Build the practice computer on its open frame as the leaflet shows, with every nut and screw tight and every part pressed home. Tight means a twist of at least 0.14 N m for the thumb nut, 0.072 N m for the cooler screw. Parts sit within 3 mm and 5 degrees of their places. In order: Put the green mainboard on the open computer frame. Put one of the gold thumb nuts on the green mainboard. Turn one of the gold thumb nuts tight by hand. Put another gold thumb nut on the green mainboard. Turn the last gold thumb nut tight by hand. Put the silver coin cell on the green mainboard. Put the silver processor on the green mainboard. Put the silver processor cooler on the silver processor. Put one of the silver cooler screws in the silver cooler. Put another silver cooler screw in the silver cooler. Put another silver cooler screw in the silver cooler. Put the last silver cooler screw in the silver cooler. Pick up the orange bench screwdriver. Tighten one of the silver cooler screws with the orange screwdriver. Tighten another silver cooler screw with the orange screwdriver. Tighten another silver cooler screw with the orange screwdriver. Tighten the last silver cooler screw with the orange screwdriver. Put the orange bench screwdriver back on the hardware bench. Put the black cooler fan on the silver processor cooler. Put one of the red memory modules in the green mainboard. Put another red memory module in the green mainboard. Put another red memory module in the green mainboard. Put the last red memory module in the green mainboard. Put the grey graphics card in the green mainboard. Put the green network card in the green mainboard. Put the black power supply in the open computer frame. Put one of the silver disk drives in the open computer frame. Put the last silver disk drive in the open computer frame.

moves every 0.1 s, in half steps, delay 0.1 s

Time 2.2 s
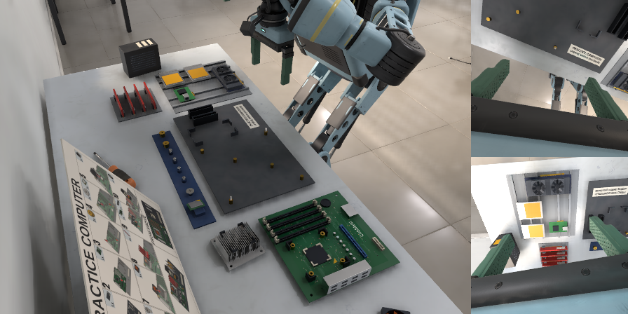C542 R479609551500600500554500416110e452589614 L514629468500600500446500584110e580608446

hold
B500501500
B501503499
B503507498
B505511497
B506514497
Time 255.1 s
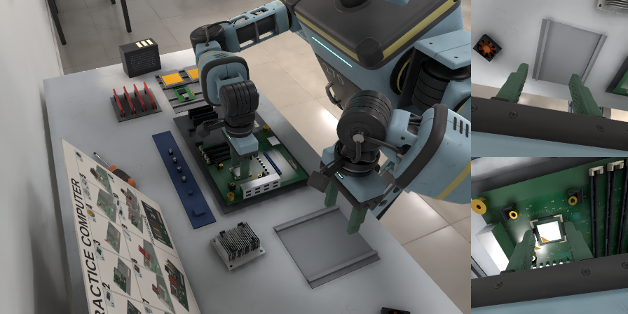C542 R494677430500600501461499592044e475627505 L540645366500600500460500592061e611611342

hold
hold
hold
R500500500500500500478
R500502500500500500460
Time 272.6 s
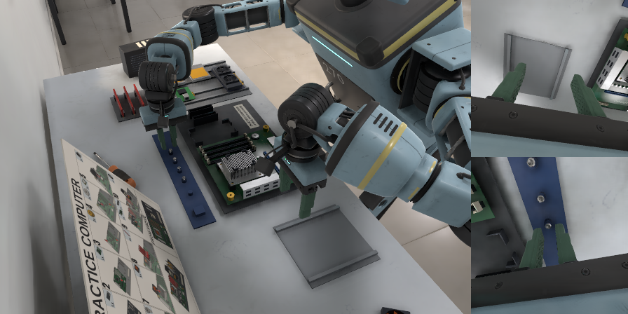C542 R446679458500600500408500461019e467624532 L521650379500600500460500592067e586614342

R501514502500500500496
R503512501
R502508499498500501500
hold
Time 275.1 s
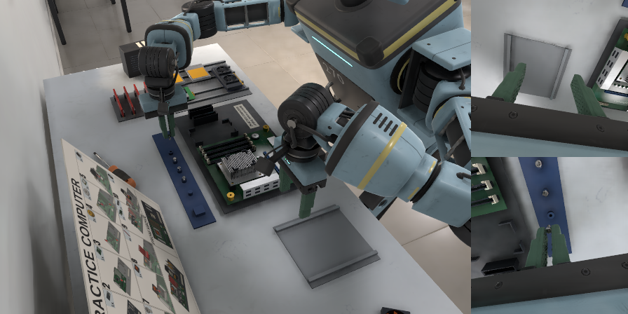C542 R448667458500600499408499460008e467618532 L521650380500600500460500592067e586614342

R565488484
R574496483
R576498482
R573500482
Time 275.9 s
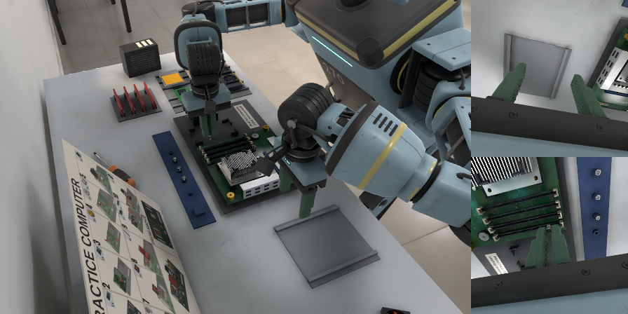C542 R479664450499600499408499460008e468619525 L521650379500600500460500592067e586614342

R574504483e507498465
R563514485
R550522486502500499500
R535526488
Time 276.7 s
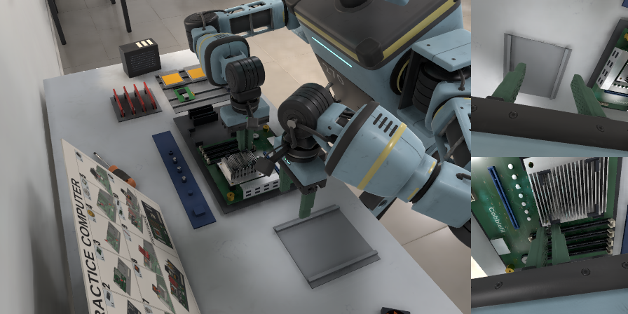C542 R499671444500600500408500460008e470623515 L521650379500600500460500592067e586615342

hold
R500500500
hold
R500500500500502500500
R500502500
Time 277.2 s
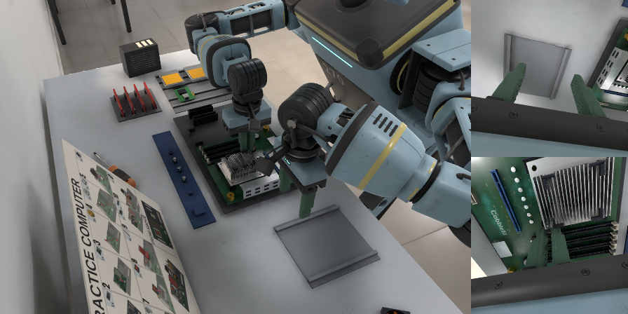C542 R499671444500600500408500460008e470623515 L521650380500600500460500592067e586615342

R499504503
R499506503
hold
R500502500
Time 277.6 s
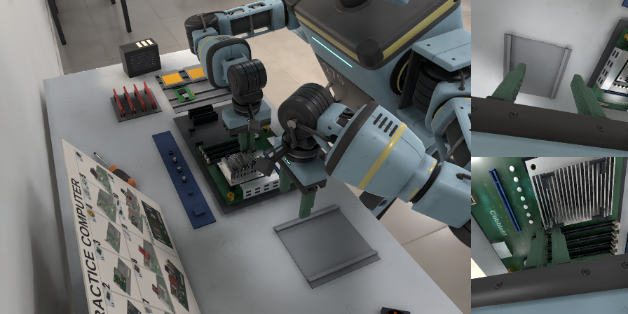C542 R499672444500600500408500461008e470624515 L521650380500600500460500592067e586615342

hold
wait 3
R499502498
R499502498497500499500
R500502500
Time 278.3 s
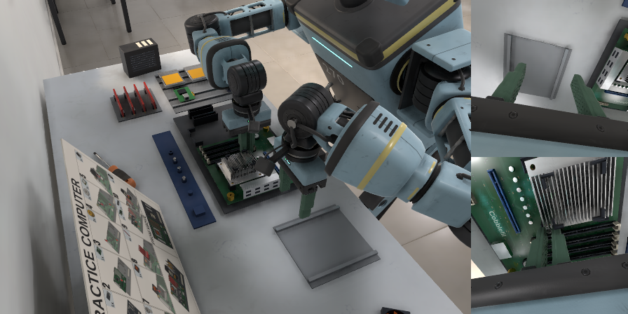C542 R499673444500600500408500461008e470624516 L521650379500600500460500592067e586615342

R498502501
hold
R500504500
hold
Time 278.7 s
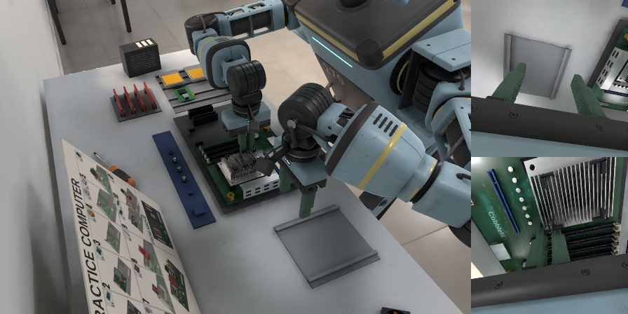C542 R499673444500600499408500461008e470625516 L521650379500600500460500592067e586615342

R500502500
R500502500
R500504500
hold
hold
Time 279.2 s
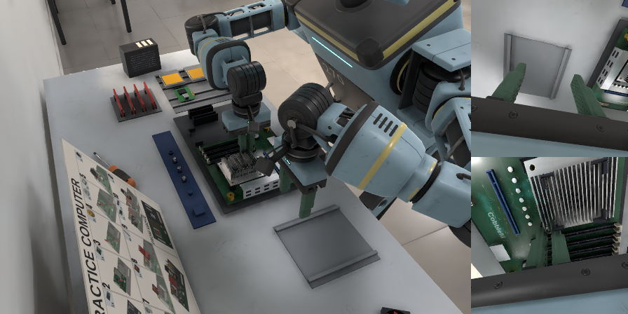C542 R499674444500600499408500461008e470625516 L521650379500600500460500592067e586615342

R498502501
R500504500
hold
R500502500
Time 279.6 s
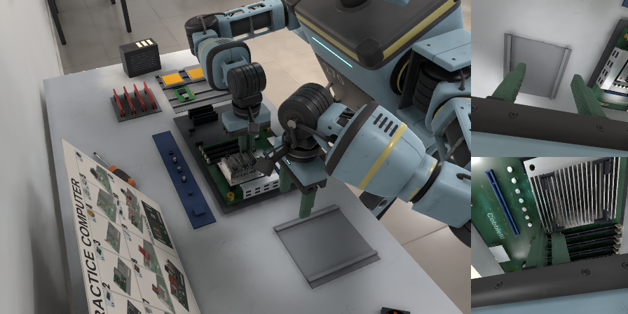C542 R499675444500600499408500461009e470625516 L521650379500600500460500592067e586615342

R500502500
hold
R498502501
R500500500
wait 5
R498500501500500500506
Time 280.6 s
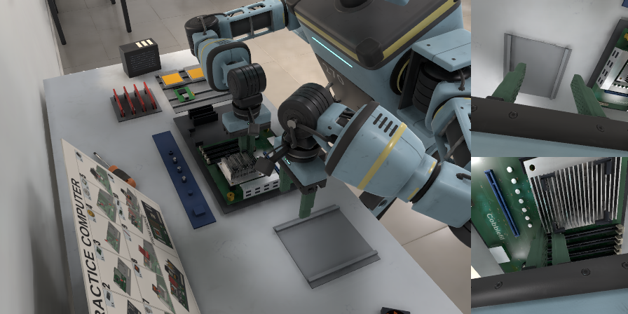C542 R499675444500600499408500461008e470625516 L521650379500600500460500592067e586615342

hold
hold
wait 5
R500494500
R500484500
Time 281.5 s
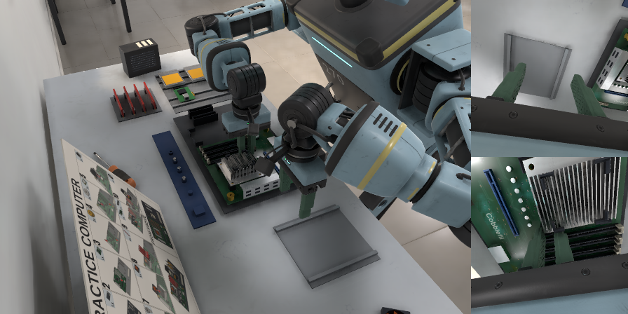C542 R499675444500600499408500461014e470625516 L521650379500600500460500592067e586615342

R500474500
R498466501
R494460501
R487460501
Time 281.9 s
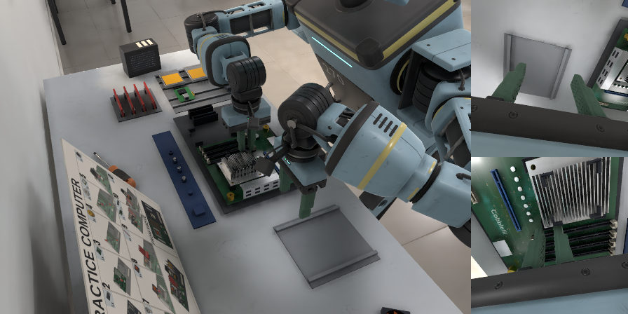C542 R499668444500600499408500461014e470621516 L521650379500600500460500592067e586615342

R464470503
R443482506502500499505
R430494507
R425502508
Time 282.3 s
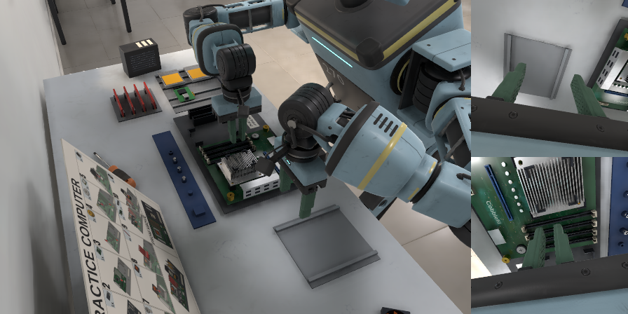C542 R489663445501600500408501461019e469619520 L521650380500600500460500592067e586615342

R425504508501500502497
R424502509
R423502507
R423504504
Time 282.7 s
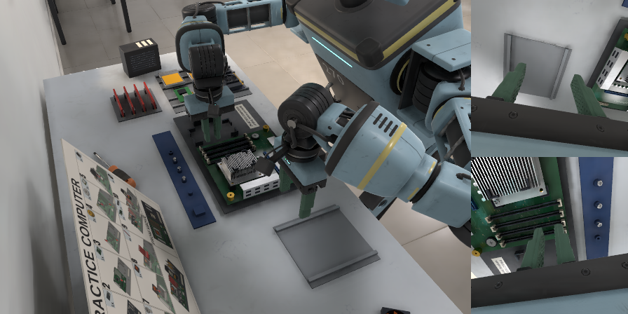C542 R473663447500600500408501461016e468618524 L521650379500600500460500592067e586615342

R420502504
R421502505
R433514505500500500504
R447528504
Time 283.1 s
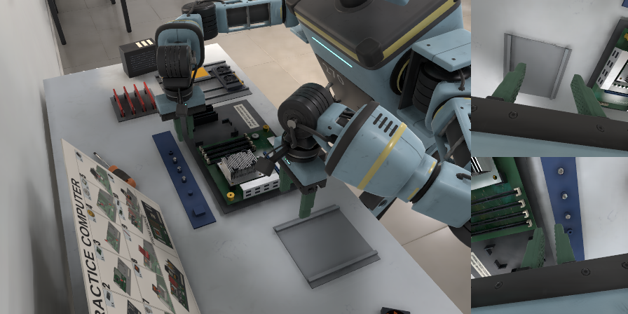C542 R456664449501600500408501461017e468618524 L521650379500600500460500592067e586615342

R466542502
R487548501499500503497
R498546501
R500538500
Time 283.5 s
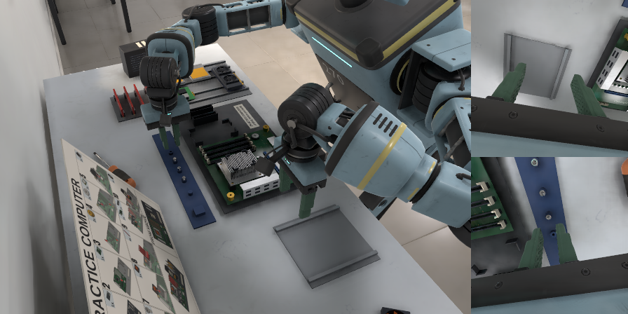C542 R450673449500600500408500461017e468622524 L521650379500600500460500592067e586615342

R500528500
R500518500
R500508500
hold
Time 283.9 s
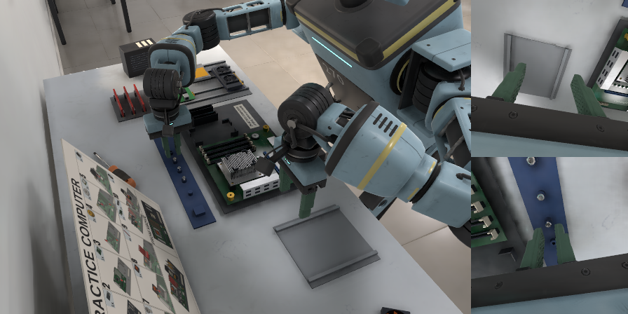C542 R450679449500600500408500461017e468625524 L521650379500600500460500592067e586615342

hold
R500502500
R502506499
R501510497
R501514497
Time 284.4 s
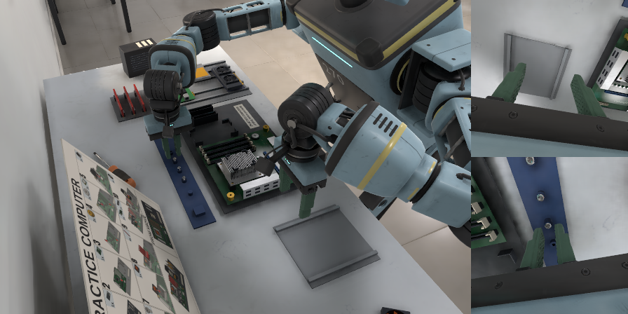C542 R450680449500600500408500461017e468625524 L521650380500600500460500592067e586615342

R501512497499498498500
R501508497
hold
hold
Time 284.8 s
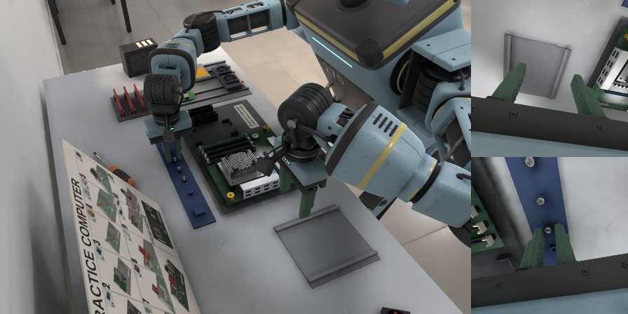C542 R450682449501600500408500460017e469626523 L521650380500600500460500592067e586615342

hold
R500500500500500500495
hold
R500500500500500500495
R500500500500500500496
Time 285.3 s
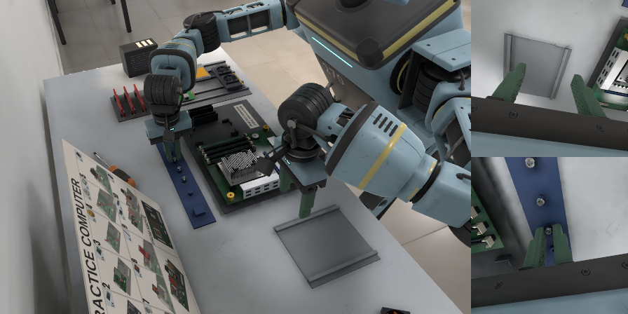C542 R450682449501600500408500460010e469626523 L521650379500600500460500592067e586615342

R500500500500500500497
hold
hold
R500500500500500500497
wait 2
R500492500
R501484502
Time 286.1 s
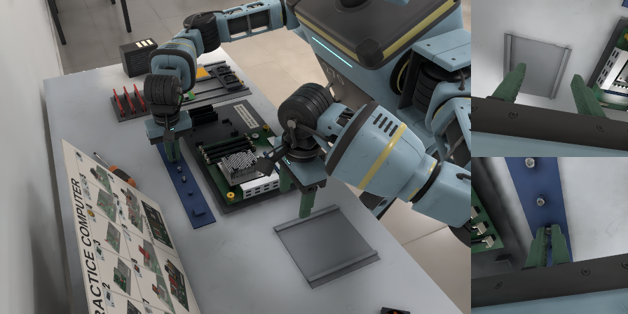C542 R450681449501600500408500460008e469626523 L521650379500600500460500592067e586615342

R501474502
R501464502
R498452501
R498444501
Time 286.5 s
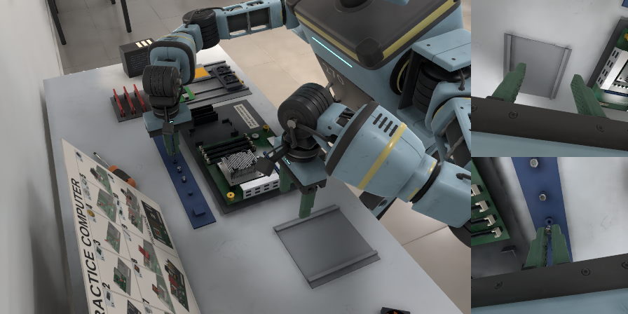C542 R450673449500600500408500460008e468622524 L521650380500600500460500592067e586615342

R505440501
R513442499
R532458490
R549474480
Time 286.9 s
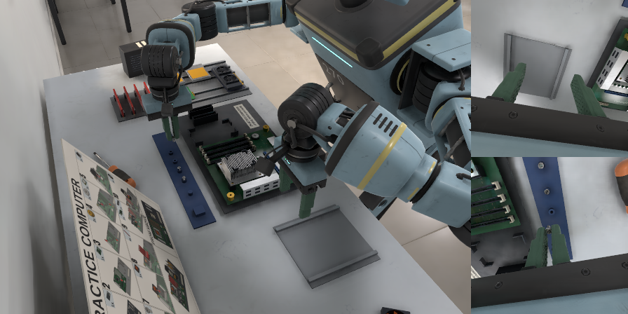C542 R453662448500600500408500460008e468617523 L521650380500600500460500592067e586615342

R562488474
R570492472
R573496474
R572498475
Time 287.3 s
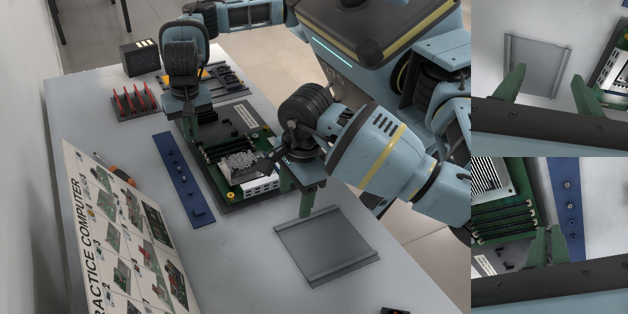C542 R468660442500600500408500460008e469616518 L521650379500600500460500592067e586615342

R568500478
R564506478
R545520485
R524534493
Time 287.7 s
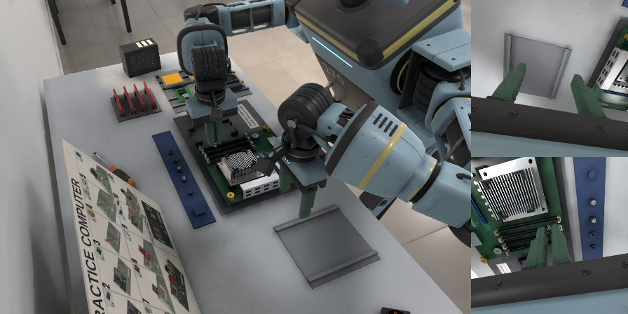C542 R481661437500600500408500460008e471618513 L521650379500600500460500592067e586615342

R508540498
R501538497500502500500
R499528498
R500518500
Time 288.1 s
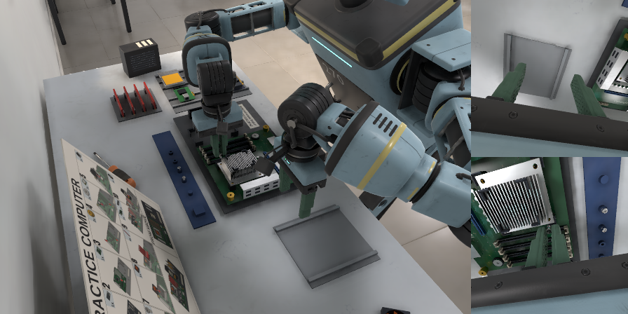C542 R482669437500600500408500461008e471622513 L521650380500600500460500592067e586615342

hold
hold
hold
R499502498
R499506498
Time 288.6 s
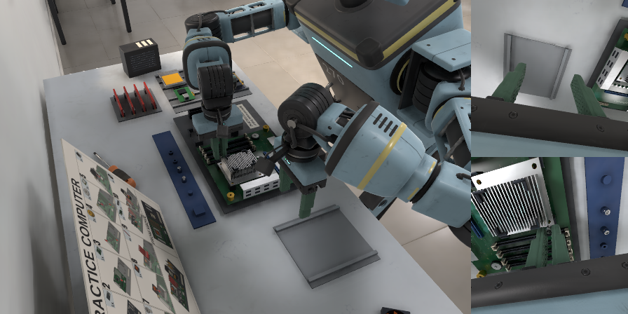C542 R482670437500600500408500461008e471622513 L521650380500600500460500592067e586615342

R502508499501498502500
R502510496
R502508496
R501506497
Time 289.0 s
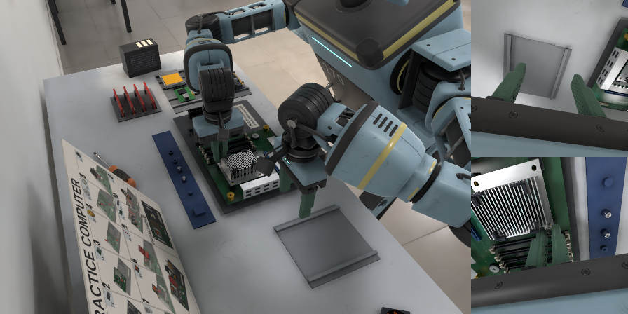C542 R482672436499600500408500460008e471623512 L521650379500600500460500592067e586615342

hold
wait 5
R498500501
R498500501499500498500
hold
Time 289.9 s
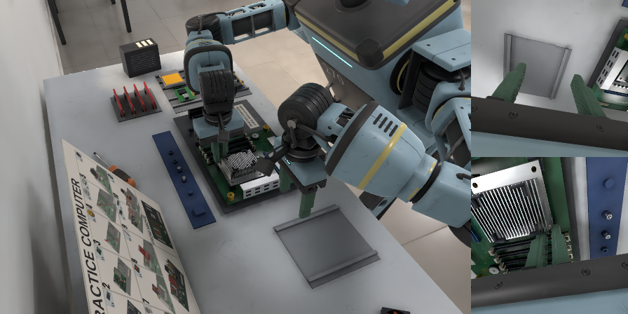C542 R482673436500600500408500460008e471623512 L521650379500600500460500592067e586615342

R500502500
R500504500
R500504500
hold
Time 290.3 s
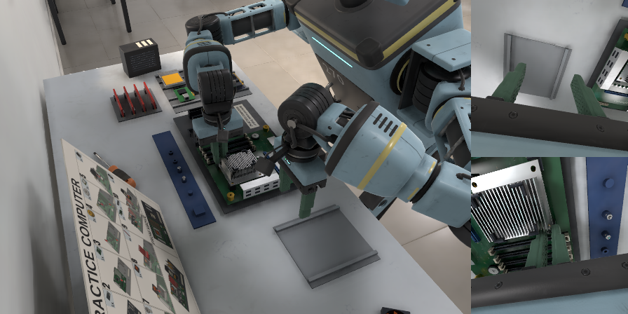C542 R482673436500600500408500460008e471624513 L521650379500600500460500592067e586615342

R500502500
R500504500
hold
R499502498
